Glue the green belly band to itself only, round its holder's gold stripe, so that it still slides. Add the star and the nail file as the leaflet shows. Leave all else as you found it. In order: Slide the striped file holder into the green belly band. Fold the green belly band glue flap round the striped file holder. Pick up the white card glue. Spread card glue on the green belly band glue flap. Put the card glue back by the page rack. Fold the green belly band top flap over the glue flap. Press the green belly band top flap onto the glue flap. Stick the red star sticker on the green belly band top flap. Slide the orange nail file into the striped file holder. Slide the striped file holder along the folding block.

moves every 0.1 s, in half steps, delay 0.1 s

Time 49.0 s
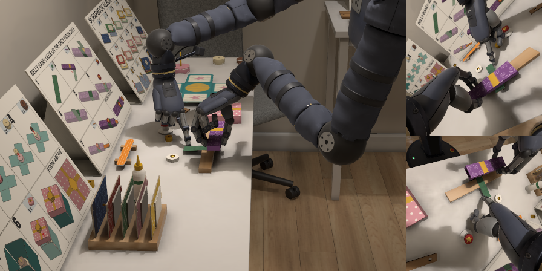C525 R470676662485591539532542415000t533578595i527644597m505540564r490537559l478538554e532606701 L497669619498599485600500490027t515476624i524434625m506434625r490457556l478458551e561642556

hold
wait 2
R498500501 L498500501
R497500503500498500500 L496500500
R495502504497496499500 L493502498
R491502506497494499500 L490504497499498503500
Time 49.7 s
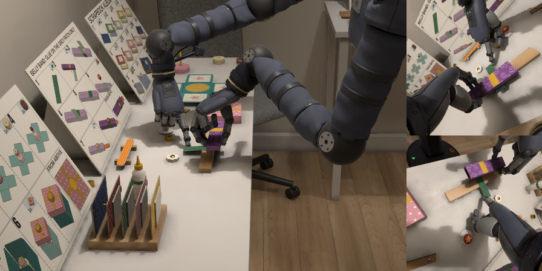C525 R469676662485591539533542415000t533578595i527644597m505540564r490537559l478538554e531606701 L497669619498599485600500490027t515476624i524434625m506434625r490457556l478458551e560642556

R488502507497492499500 L488506498
R483500505496490500500 L487506501499498503500t501485496i498506498m500508497
R475502503495490498500 L487508499499498503500
R472502500497490497500 L488510498499498503500
R474502495497490499500 L490510497500498504500
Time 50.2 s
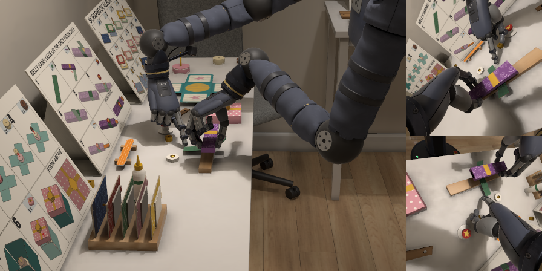C525 R465677663484593534540538417000t533578595i527644597m505540564r490537559l478538554e528605695 L493671619496599484600502492027t516476624i523434625m506434625r490457556l478458551e559642557

R479502491496488500500 L493510498
R486502486495488498500 L497512499501498502500
R490502485497490499500 L500512500
R488504481497490499500 L500514500
R488506481497490499500 L498516501
